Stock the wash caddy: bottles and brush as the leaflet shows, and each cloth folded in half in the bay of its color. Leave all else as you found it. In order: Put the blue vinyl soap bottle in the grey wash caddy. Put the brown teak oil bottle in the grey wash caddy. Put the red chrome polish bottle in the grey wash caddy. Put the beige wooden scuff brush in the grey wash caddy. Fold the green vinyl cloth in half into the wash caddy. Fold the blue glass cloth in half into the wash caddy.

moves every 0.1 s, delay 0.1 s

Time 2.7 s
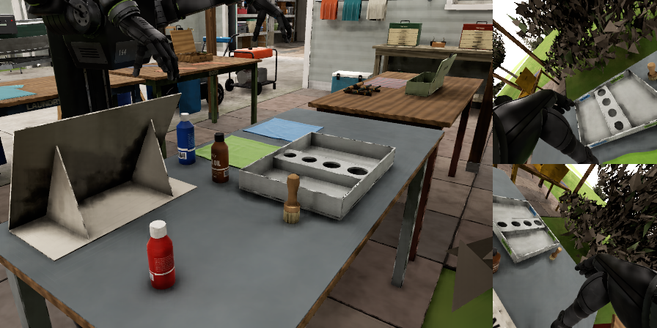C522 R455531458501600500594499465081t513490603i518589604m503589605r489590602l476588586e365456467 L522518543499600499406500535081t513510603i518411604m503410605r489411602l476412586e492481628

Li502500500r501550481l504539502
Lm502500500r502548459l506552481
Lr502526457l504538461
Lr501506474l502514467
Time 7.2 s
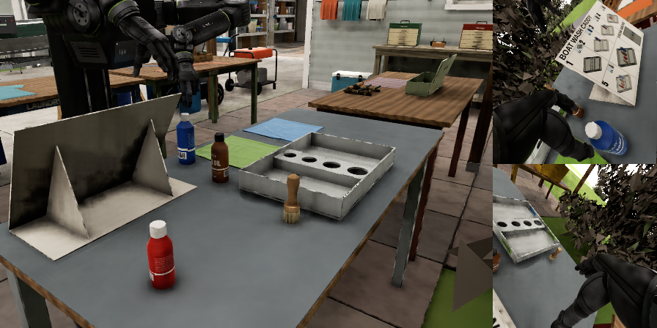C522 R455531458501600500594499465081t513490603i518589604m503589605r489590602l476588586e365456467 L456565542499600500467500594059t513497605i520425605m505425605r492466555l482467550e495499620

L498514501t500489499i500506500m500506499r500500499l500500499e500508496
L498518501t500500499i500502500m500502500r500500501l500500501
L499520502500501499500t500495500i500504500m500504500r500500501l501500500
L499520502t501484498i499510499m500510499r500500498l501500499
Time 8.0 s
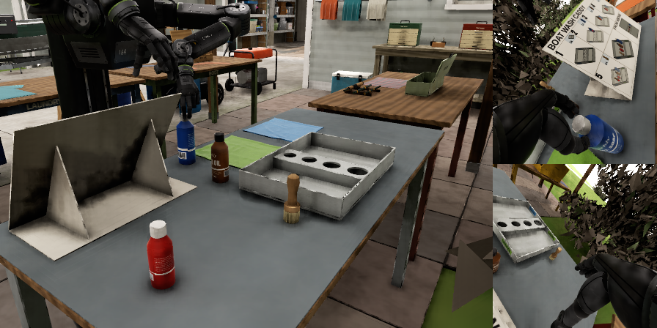C522 R455531458501600500594500465081t513490603i518589604m503589605r489590602l476588586e365456467 L455576542500600500468500595043t513488604i520432605m505432605r492466556l482467550e495507618

hold
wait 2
Lt500498500i500501500m500501500
Lt500489499i499505500m500505499r500500499l500500499
Lt500498500i500502500m500502500r500499500l500501500
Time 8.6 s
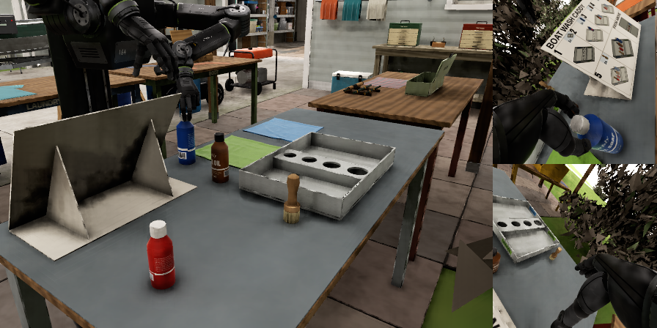C522 R455531458501600500594500465081t513490603i518589604m503589605r489590602l476588586e365456467 L455576542500600500468500595043t513488604i520433605m505433605r492466556l482467550e495507619

Lt500492499i500504500m500505499l501500500
Lt501482496i499510499m500510498r500500498l500499498
Lt500499500i500504500m500503500r500501500l500499500
Lt501491498i500505499m500505499r500500499l500500499
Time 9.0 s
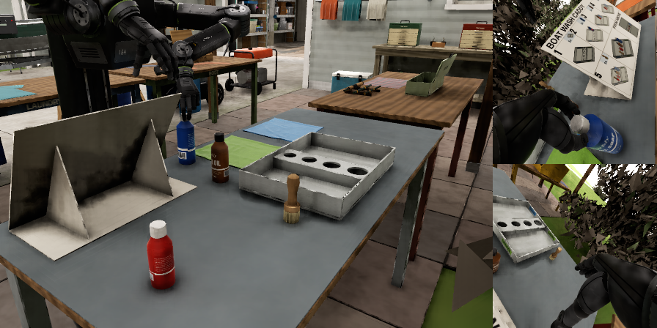C522 R455531458501600500594500465081t513490603i518589604m503589605r489590602l476588586e365456467 L455576542500600500468500595023t513475603i520440605m505441604r492466554l482467549e495507619

Lt499507501i501500500m500498501r500500501l500500501
Lt500504501i500499500l500501501
Lt501490498i499506499m500504499r500500499l501500500
Lt503474491i498514497m499513496r500500498l500500498
Lt504467485i498518495m499516494r500500497l501500498
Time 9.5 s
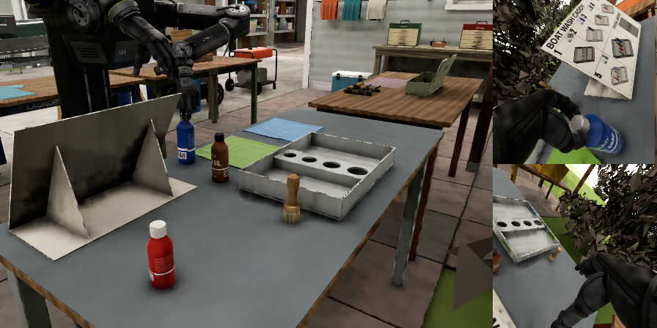C522 R455531458501600500594500465081t513490603i518589604m503589605r489590602l476588586e365456467 L455576542500600500468500595022t513476604i520441605m505443604r492466554l482467549e495507618

Lt503473488i498516495m500512495l500500498
Lt502477491i498514496m500510496r500500498l501500498
Lt504467484i498520493m500516493r500500498
Lr500500498l500500498
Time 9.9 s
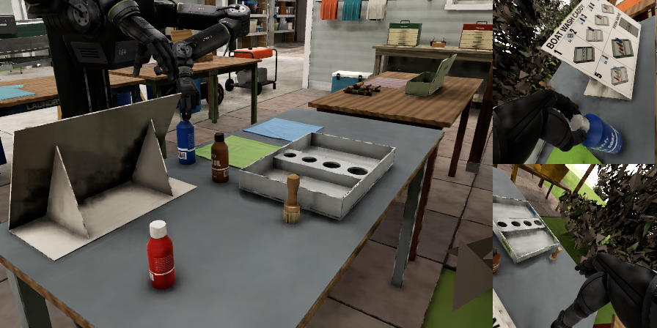C522 R455531458501600500594500465081t513490603i518589604m503589605r489590602l476588586e365456467 L455576542500600500468500595020t513475604i520442605m505444604r492466551l483467546e495507619

Lt505464481i497521493m499517493r500500498
Lt505464480i496521492m498518492r500500498l500500498
Lr500499498l500499498
hold
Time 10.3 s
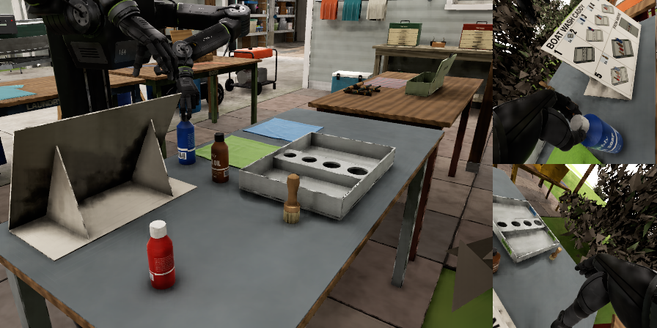C522 R455531458501600500594500465081t513490603i518589604m503589605r489590602l476588586e365456467 L455576542500600500468500595019t512475603i522443605m504444604r492467549l482467544e495507619

hold
L499496501
L499490501i495522492r499499499l500499499
L499480500
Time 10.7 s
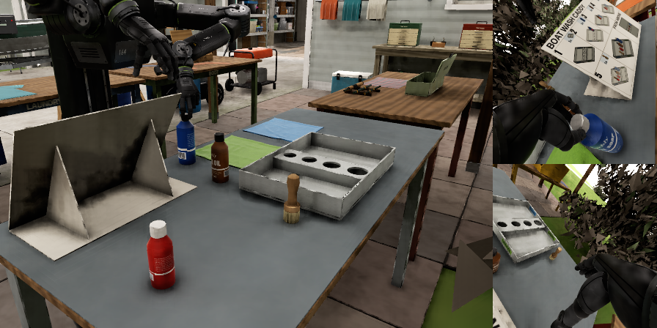C522 R455531458500600500594500465081t513490603i518589604m503589605r489590602l476588586e365456467 L455575542500600500468500595017t513474603i523442605m503446604r492465548l482466543e495507619

L500471501i494523491
L502465502500499500500e501471506
L505463503e500468509
L516465505500498500500e498468516
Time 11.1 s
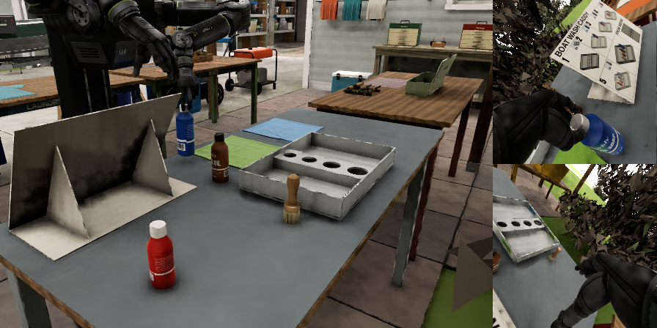C522 R455531458501600500594500465081t513490603i518589604m503589605r489590602l476588586e365456467 L456566542500600500467500594017t513474603i520441605m502446604r491465547l482465542e495499620

L528467506500496500500e498470526
L539471508500495501500e496474532
L545475509500494501500e495478533
L547482510500493500500e496485533
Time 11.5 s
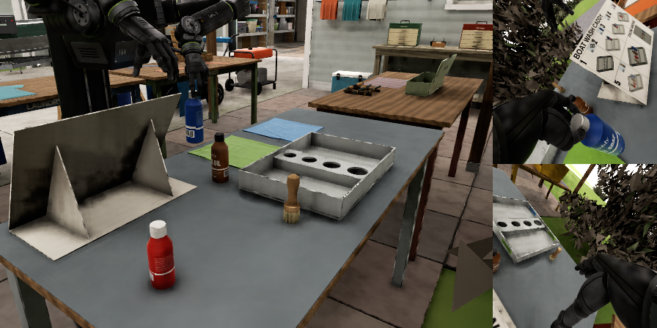C522 R455531458501600500594499465081t513490603i518589604m503589605r489590602l476588586e365456467 L467556544499600500463500593017t513474603i520441605m502446604r491465547l482465542e494490629

L546489511500493500500t505466481i497525490r500499500e496492530
L544494511500493500500e496496525
L543496511500494500500e496497522
L543496512500494499500e496498520
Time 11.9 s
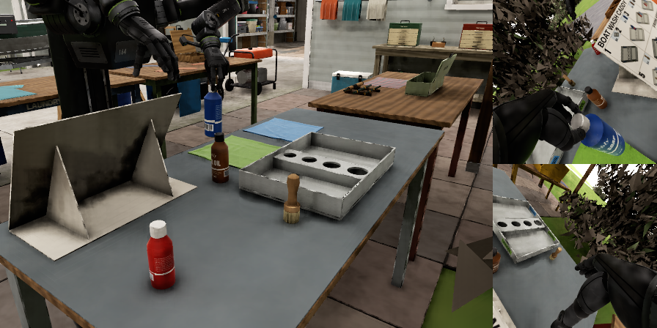C522 R455531458501600500594500465081t513490603i518589604m503589605r489590602l476588586e365456467 L482554547498600500456499590017t512473603i523442605m503447604r491464547l482465542e492488638

L542497512500493499500e496498516
L542498511500493499500i494525489
L542498510500493499500
L542497509500493499500i491525489m502514493
